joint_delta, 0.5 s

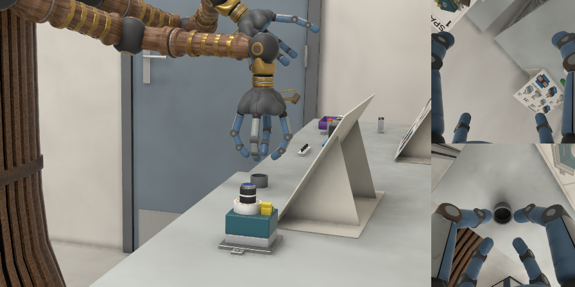R joints -70 73 89 85 107 89 -104, 678 82 944, 0 0 -100, -2 -100 0, 58, tips 0 -39 178, 38 0 178, 0 39 178, -38 0 178. L joints 67 71 -81 135 -144 88 -119, 707 302 1188, 77 7 -64, -64 -3 -77, 195, tips 0 110 179, 110 0 179, 0 -110 179, -110 0 179. Torso joints 399. Camera 1080 -1786 1341, -27 94 -19, 96 28 2

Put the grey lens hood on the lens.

R503470527474527462512502t500499500i502500501m500501501r498500501 Lt500500500i500500500m500500500r500500500
